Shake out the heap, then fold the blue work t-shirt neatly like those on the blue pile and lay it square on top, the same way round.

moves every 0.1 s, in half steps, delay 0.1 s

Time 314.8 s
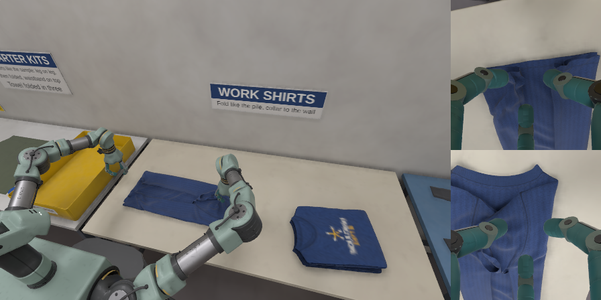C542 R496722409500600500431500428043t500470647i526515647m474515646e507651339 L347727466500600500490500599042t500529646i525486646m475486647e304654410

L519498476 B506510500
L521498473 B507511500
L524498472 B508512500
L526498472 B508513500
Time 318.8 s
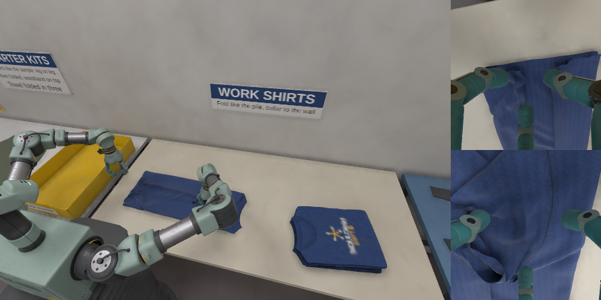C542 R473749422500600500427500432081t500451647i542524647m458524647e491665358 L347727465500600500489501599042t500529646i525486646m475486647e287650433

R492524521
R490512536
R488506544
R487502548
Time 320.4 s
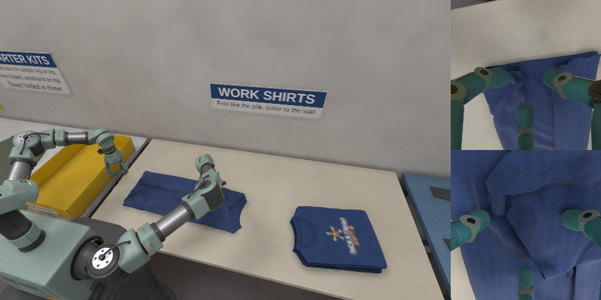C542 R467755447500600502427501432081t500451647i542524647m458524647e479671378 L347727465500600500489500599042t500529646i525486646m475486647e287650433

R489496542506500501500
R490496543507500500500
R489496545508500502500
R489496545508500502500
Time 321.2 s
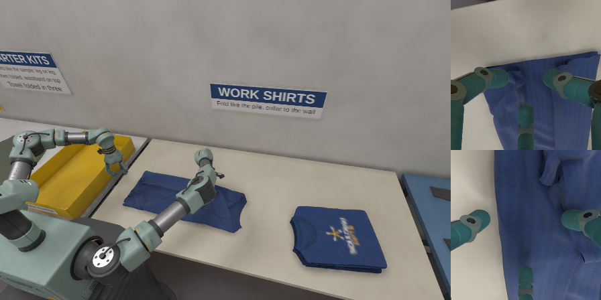C542 R464754461498600509427505432081t500451647i542524647m458524647e471675387 L347727465500600500489501599042t500529646i525486646m475486647e287650433

R484484535511502502500
R480462530511504502500
R474440524510506503500
R478442517508506502500
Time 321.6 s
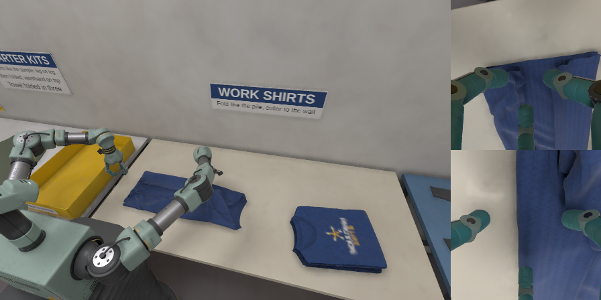C542 R462752467497599515426507433081t500451647i542524647m458524647e468675390 L347727465500600499489501599042t500529646i525486646m475486647e287650433

R484460507
hold
hold
hold
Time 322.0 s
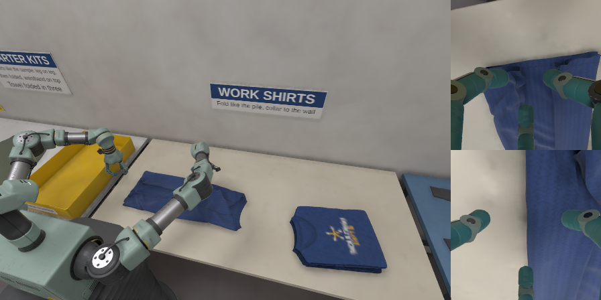C542 R460746469496598517424508435081t500451647i542524647m458524647e468672390 L347727465500600500489500599042t500529646i525486646m475486647e286650433

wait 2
R462476482498510496500t500508500i493496500m507496500e492476505 L502498504499498497500
R427454466496518495500t500512500i490494500m510494500e493448500 L506498513500498496500
R395438453495526492500t500512500i490494500m510494500e487430502 L509500520499496495500
R384434449495530492500t500513500i489494500m511494500e481432505 L510502522500496493500
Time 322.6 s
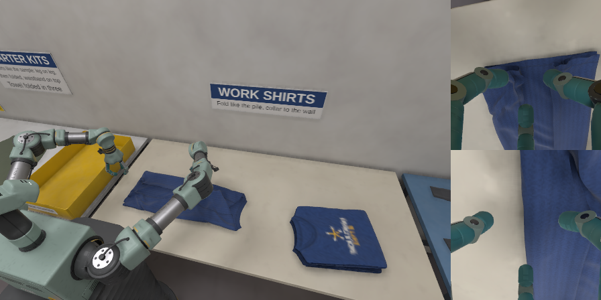C542 R456744468498599517422508438070t500458647i537522647m463521647e468669389 L348727466501600499489501599042t500529646i525486646m475486647e287650433

R378442447495532492500t500503499i497498499m503499499 L512504523500494493500
R376450451495532492500t500508497i490494497m510494497 L513506524498494492500
R375466452495534492500t500503500i496497500m504498500 L515506525498494492500
R373478456495534492500t500507498i492496498m507496498 L515506525498494492500
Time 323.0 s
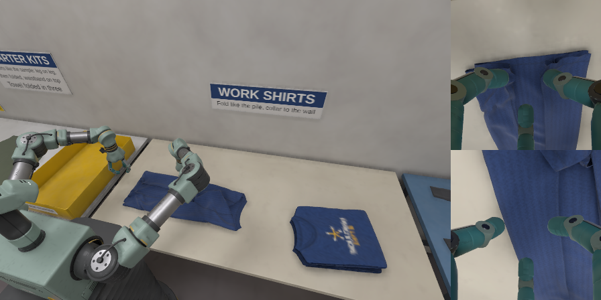C542 R438735460504599514413511451050t500467646i529517646m471517646e465658390 L349728470505600499486502599042t500529646i525486646m475486647e288652434

R367490457495534492500t500500501i500500501m500500501 L516508528498494492500
R361496456495534492500t500503499i495497499m505497499 L515508530498494492500
R354500456495536492500t500507498i490494497m510494497 L515508533498494492500
R351502457495536492500t500501500i498499500m501499500 L517510534498494492500
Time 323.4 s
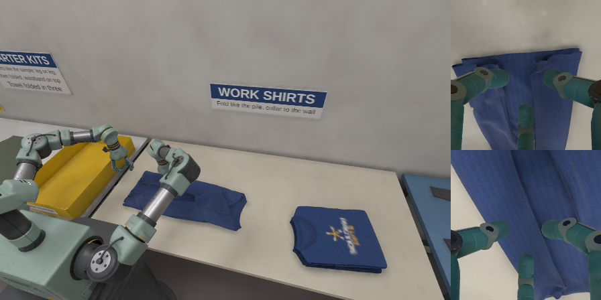C542 R418732454511599511407514467039t500472646i524514646m476514645e455654395 L352729475509600497483504599042t500529646i525486646m475486647e291656435

R348506457495536492500t500497502i505503502m496502502 L519510535498494492500
R348508457495536492500m493504503 L520514533496494491500
R352510460495536492500 L521516531497494489500
R358510464496536491500 L522518530497494489500
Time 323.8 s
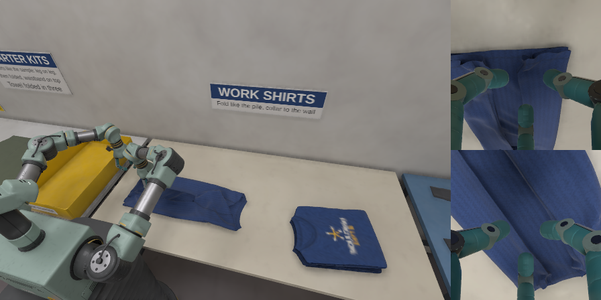C542 R395733448517598506403517485038t500472646i523513646m477513646e439653403 L355731480513599496480507598042t500529646i525486646m475486647e295659436

R365512468498536492500 L521520527499494490500
R376514474498536492500 L521522524498494492500
R389518480497534493500 L519526519498494492500
R402522485497530493500 L521530512498494492500
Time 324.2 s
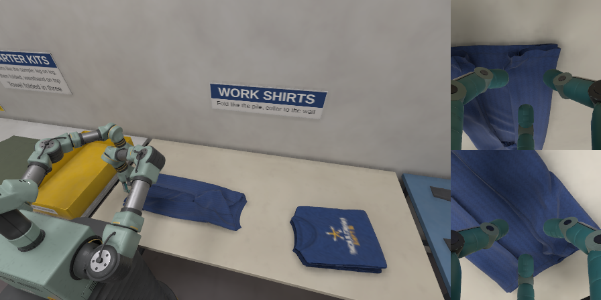C542 R374735443522598500403522504041t500471647i525515647m475514647e419655409 L358735485519598495478509597042t500529646i525486646m475486647e299664438

R414534488498524496500 L521540508498494492500
R425546492499520497500 L522550506
R436562494501516498500 L521562503499496495500
R447568496501514498500 L520566502
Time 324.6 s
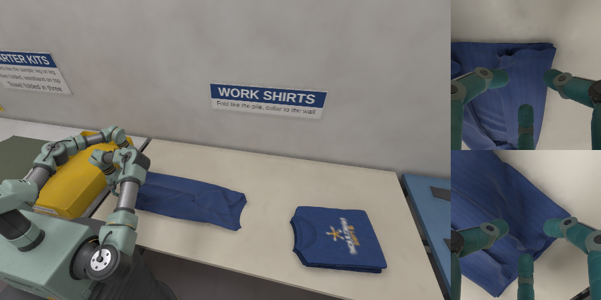C542 R359740441525597495405525518041t500471647i525515647m475514647e403661410 L361740488523597494475512596041t500529646i525486646m475486647e302670438

R464554494 L514552499499498497500
hold
R493510496
hold
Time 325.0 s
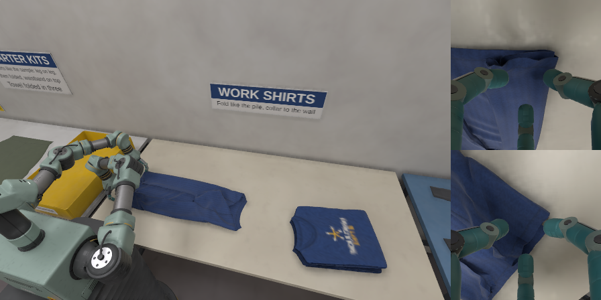C542 R352749441525597494406526523041t500471647i525515647m475514647e395669411 L364750488525597493474513596041t500529646i525486646m475486647e305676438

hold
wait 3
R504498498
R505498499 L502496497
hold
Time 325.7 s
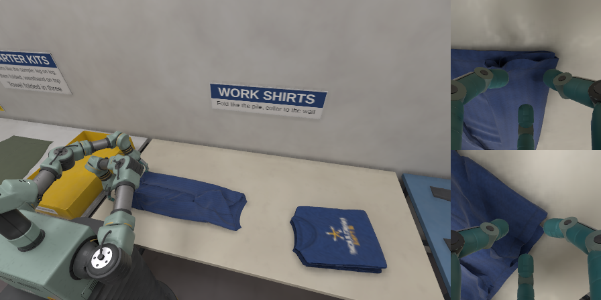C542 R352750441525597494406526523041t500471647i525515647m475514647e395669411 L364750488525597494474513596041t500529646i525486646m475486647e305677438

hold
hold
hold
R510514503 L507514497
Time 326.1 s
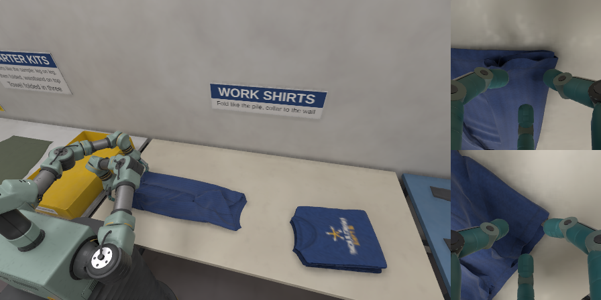C542 R352750441525597494406526523041t500471647i525515647m475514647e395669411 L364750488525597494474513596041t500529646i525486646m475486647e306677438

R517530510 L513530498
R521540512 L515540498
R517540510 L515540498
R511534504 L509534496
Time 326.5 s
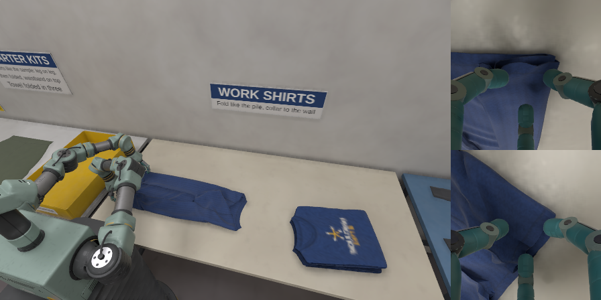C542 R354754442525597494406526523041t500471647i525515647m475514647e396672411 L366754489525597493474513596041t500529646i525486646m475486647e308679438

R507528500 L505528496
R504522498 L503522495
R502518497 L502516497
Li501500500
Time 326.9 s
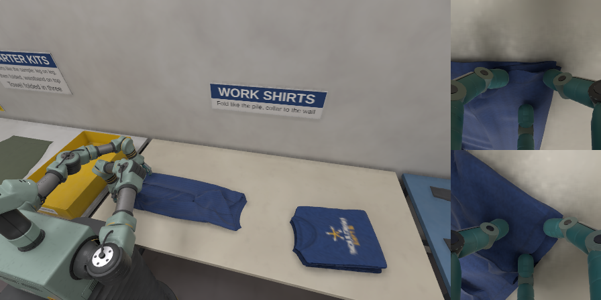C542 R355759443525597494406526523041t500471647i525515647m475514647e396675411 L367759489525597494474513596041t500529646i525486646m475486647e310683438

Rm499501500 Lt500501500
L500506496i502499501
Ri500501500m499502501
Lt500501501
Rm499503501 Lt500502501i502500502
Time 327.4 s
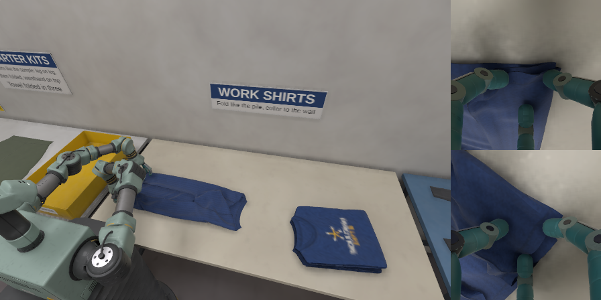C542 R355760443525597494406526524040t500471647i525514646m476513646e396676411 L367759489525597494474513596041t500528646i524485646m475486647e311684438

Rt500505499i497499500m502500501 Lt500498501i499501502m504502500
Rt500506500i496499501m503499501 L501506494t500496501i498502501
Lt500496500i497503500m505503500
Rt500504500i496499500m503499501 Lt500495500i497503500m505503500
R503504495t500505500i496498500m504499501 Lt500495500i497503501
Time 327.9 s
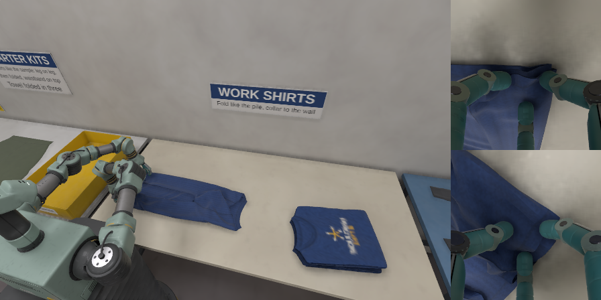C542 R355760443525597494406526524032t500477647i522512647m478511646e396676411 L367759489525597494474513596033t500524646i521487646m479488647e311684438

Rt500505500i496498500 Lm505503500
R503504495t500505500i496498500m504499500 Lt500496500i497503501m505503500
Rt500505500i496498500m505499500 Lt500495500i497503500m505503500
Rt500505500i496498500 Li497504500m505503500
